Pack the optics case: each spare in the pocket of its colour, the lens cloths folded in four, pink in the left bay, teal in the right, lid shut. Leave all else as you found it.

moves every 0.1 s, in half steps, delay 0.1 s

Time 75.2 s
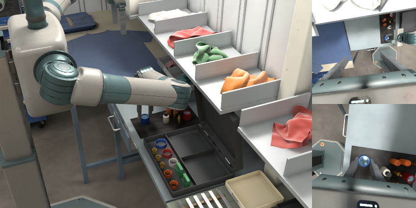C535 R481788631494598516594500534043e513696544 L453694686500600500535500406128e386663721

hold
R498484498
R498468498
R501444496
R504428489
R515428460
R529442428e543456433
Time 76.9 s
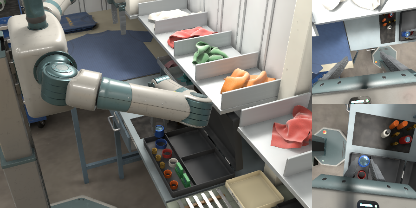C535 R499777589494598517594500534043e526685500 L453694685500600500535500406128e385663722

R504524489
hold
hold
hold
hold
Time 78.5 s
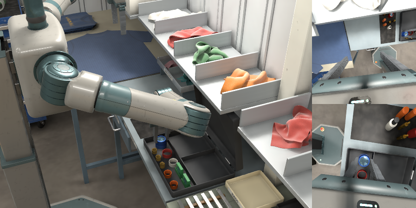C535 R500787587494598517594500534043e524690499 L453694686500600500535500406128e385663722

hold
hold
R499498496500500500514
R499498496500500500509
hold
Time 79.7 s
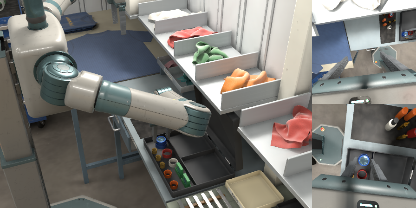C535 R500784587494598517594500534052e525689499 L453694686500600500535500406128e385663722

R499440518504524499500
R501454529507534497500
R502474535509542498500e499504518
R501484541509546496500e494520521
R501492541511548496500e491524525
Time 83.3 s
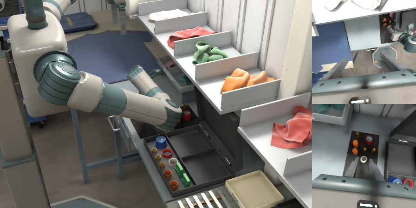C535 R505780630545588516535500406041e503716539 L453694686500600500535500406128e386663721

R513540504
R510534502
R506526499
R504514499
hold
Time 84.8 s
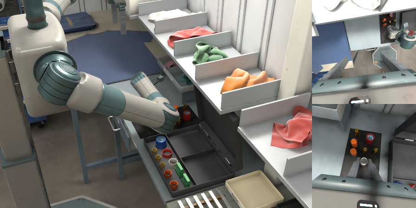C535 R508788631545588516535500406029e501719539 L453694686500600500535500406128e386663721

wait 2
R498488498502500500495
R498474498
R495454495e516478503
R490438490500500500500
R480426476
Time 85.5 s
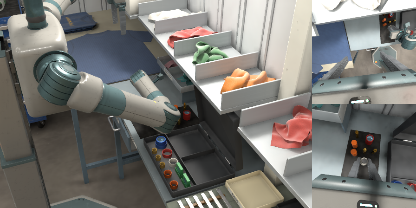C535 R507783631545588517535501406029e503716539 L453694686500600500535500406128e386663721

R471424456
R477438425
R490456399e534492425
R506476377e537494399
R514488366e535494386
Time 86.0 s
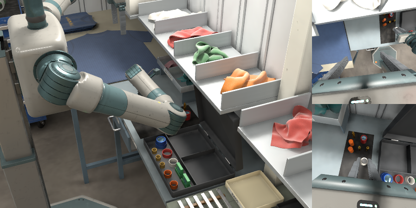C535 R504772618545588517535501406029e509714529 L453694686500600500535500406128e386663721

R517496363e531496377
R517500363e523496374
R517502363e520492369
R519500363e514486366
R521500364e509482363
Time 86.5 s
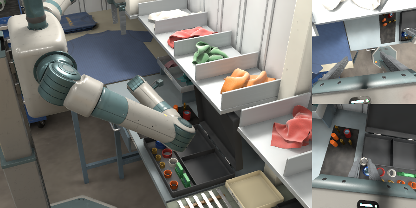C535 R507772592544588517535501406029e514713504 L453694686500600500535500406128e386663722

R521498364e503476360
R521498362e498472357
R521500364e492468356
R519506371e482470363
R517518383e476474376
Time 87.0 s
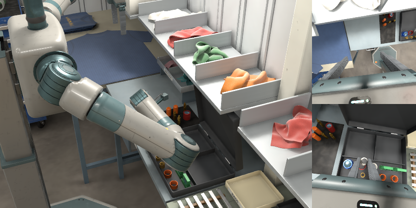C535 R512772566544588517535501406029e513708476 L453694686500600500535500406128e385663722

R512532415e476486410
R505546448
R502546478
R499540492
hold
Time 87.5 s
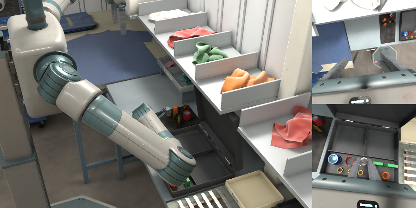C535 R513780556544588517535500406029e509708465 L453694686500600500535500406128e385663722

R498512498
hold
hold
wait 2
R498502500
R498506502
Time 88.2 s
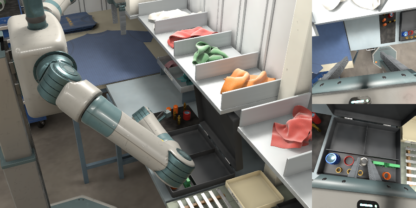C535 R513782556544588517535500406029e508709464 L453694686500600500535500406128e385663721

R498512502
R498518502
R498522500
R498524498
R498520498
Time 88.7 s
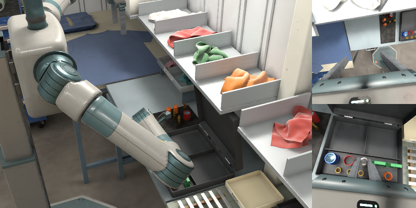C535 R513785556544588517535500406029e507711465 L453694686500600500535500406128e385663722

R498516498
hold
hold
hold
hold
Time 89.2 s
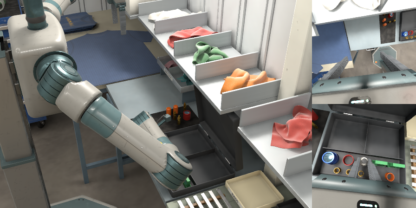C535 R513787556544588517535500406029e506712465 L453694686500600500535500406128e385663722

R500500498500500500514
R500500498500500500511
hold
hold
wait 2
R498484498500500500495
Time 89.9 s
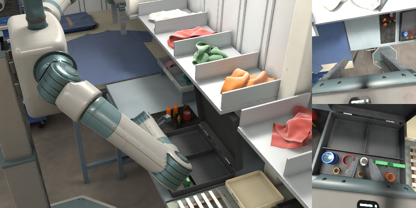C535 R513788556544588517535500406040e506712465 L453694686500600500535500406128e385663721

R498468500e512484502
R498444502e519474506
R498430510e524470515
R497430540e528482546
R495444574e532498583
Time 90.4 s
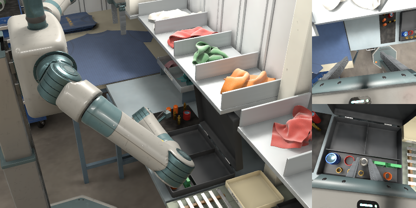C535 R513780557544588517535500406035e509708467 L453694686500600500535500406128e385663721

R492464608500500498500e529514619
R491482628e523524640
R491490641e513526649
R490496645e507522652
R488496644e499518648
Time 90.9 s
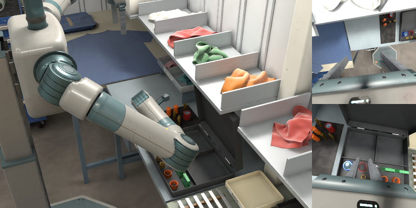C535 R512774578545588517535500406035e514712492 L453694686500600500535500406128e386663722

R490496645502500498500e492514645
R490496643e486510642
R490498643503500496500e481506639
R490498643e475502636
R490500643e469498635
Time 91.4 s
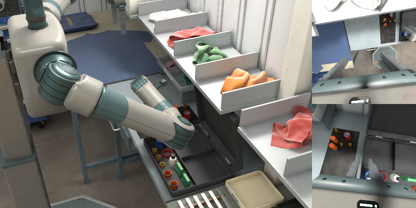C535 R511774606546587517534500406035e511714519 L453694686500600500535500406128e386663721

R492498643e464494632
R491498641502500498500e460492629
R490502632e455492622
R488512620e452494609
R490522590
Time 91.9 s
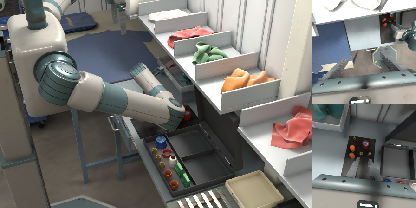C535 R509775634547587517534500406035e504712544 L453694686500600500535500406128e386663721

R491530559502498498500
R493526527
hold
R498504502
hold
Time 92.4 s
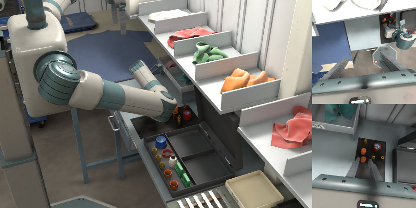C535 R508779643547587517535500406035e499713550 L453694686500600500535500406128e386663721

hold
R502504500
R506510501
R511520504
R515526505
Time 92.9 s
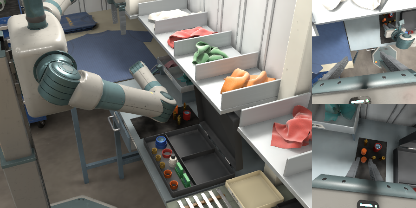C535 R509781644547586518535500406035e499714550 L453694686500600500535500406128e386663721

R515530505
R514532503
R510530500
R506524499
R504514499
